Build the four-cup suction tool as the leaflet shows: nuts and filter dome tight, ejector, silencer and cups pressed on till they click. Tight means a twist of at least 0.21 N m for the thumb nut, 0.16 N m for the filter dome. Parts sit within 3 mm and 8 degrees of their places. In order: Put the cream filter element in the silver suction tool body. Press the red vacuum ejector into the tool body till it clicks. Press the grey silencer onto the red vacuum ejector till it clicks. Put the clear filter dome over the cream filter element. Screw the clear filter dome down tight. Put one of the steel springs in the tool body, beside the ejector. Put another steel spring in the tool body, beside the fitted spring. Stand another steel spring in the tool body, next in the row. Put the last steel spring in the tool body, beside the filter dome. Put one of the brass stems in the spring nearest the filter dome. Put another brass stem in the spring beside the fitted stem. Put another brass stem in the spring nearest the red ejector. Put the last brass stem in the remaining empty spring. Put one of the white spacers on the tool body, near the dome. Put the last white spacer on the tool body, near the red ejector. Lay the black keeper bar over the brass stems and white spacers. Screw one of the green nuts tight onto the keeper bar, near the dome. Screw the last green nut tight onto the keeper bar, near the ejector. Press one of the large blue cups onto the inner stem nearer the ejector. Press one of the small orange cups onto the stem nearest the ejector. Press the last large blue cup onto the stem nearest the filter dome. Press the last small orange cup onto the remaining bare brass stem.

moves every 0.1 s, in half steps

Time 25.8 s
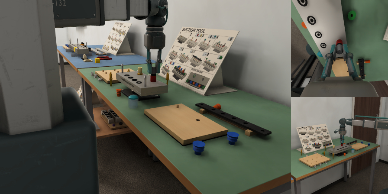C519 R508549477500600500596500529019e496493455

hold
hold
R500498500
R500488500
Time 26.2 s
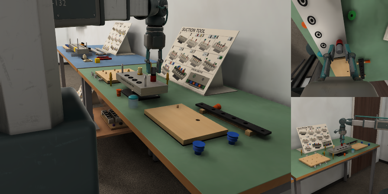C519 R508549477500600500596500529029e496493455

R500472500
R499452496501488497500
R496438493502474495522
R481442477501454491500
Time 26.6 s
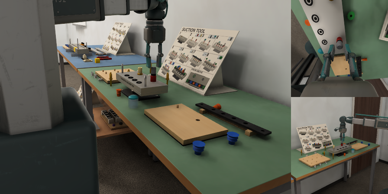C519 R508542476501600501594499535029e495487454

R465456459501438489500
R448486440499418485500
R437512427498404482500
R433538422495394479500
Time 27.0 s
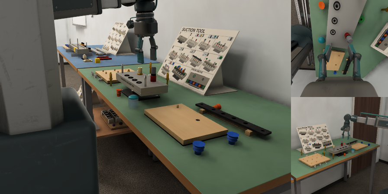C519 R500538467508600503569492572051e484484443

R435554423492390475500
R441568427488392477500
R449576433485396475500
R463576447485410480500
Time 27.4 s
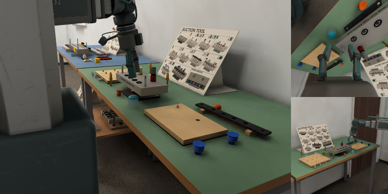C519 R491547455518598506517491598050e468494428

R474572462486426484500
R488556479490450489500
R497540491495468491500
R501522496
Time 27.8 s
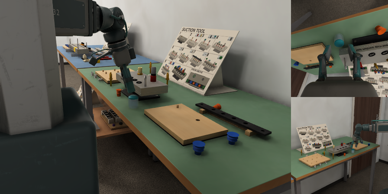C519 R487560449526596508473499596051e462503421

R501512497499494498500
hold
hold
hold
R503502503496500508500
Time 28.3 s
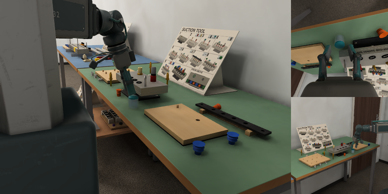C519 R487561449526596508470500595051e462505421

R508508504494500515500
R512518504494500519500
R512528504494500519500
R510538505496500514500
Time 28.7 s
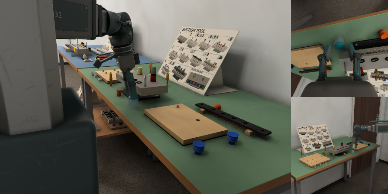C519 R489564449517598505470500595050e468506424

R510544503
R505538502
R504526501
R502514499
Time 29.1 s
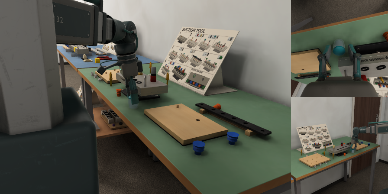C519 R490570450514599504470500595051e471511425

hold
hold
R500500500500500500473
hold
hold
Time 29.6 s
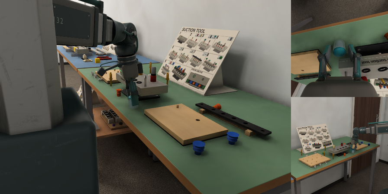C519 R490571450514599504470500595049e471511425

hold
hold
hold
R500498500
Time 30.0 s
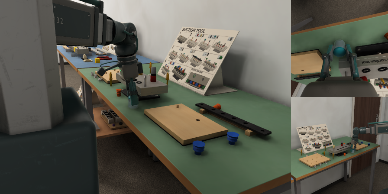C519 R490571450514599504470500595033e471511425

R497490499
R496474499
R496446499
R496418501
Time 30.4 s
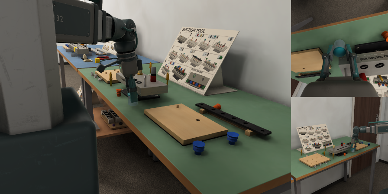C519 R489567450514599504470500595033e470508425

R501402515500492500500
R502398531500486500500
R506410561500478500500
R507426588500474500500
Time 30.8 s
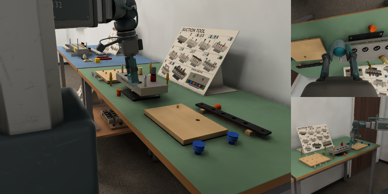C519 R490552453514599505465500594033e471494429

R508444609500470500500
R509458619500468500500
R511472623500468500500
R511482625500468500500
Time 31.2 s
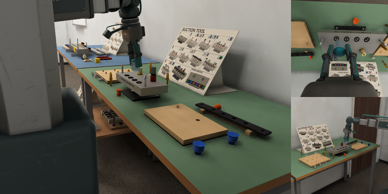C519 R491541474512599507447500585033e474487447

R511490625500470500500
R511498623500470500500
R509506611502474499500
R510514596502478499500
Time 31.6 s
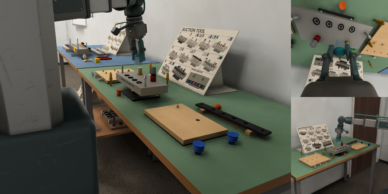C519 R493541496511599509433501574033e478486467

R508518565503486501500
R505520539503492501500
R501514516
R500508506500498500500
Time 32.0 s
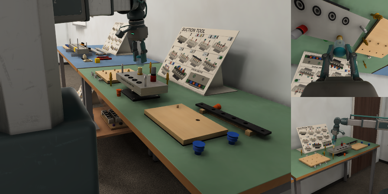C519 R494544505510599511428500569033e480489475

R501502502
hold
hold
R501502497
R501508497497500499500
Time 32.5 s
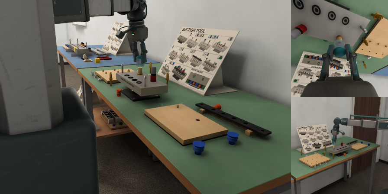C519 R494544505510599511427500569033e480489475

R502516499
R500520500
R500524500
R498526501
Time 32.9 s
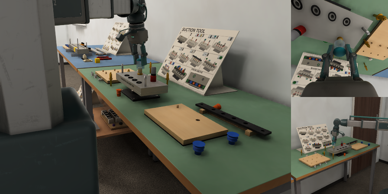C519 R494547505510599510427501569033e480492476

R500526500
R500524500
R500518500
R500512500
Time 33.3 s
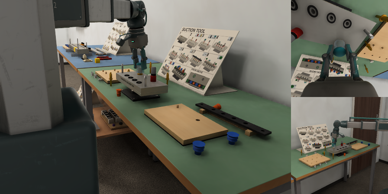C519 R494552505510599509427501569033e480496476

hold
hold
hold
R502500499500500500511
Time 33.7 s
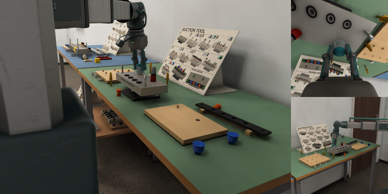C519 R494553505510599509427501569033e479496476

hold
hold
hold
hold
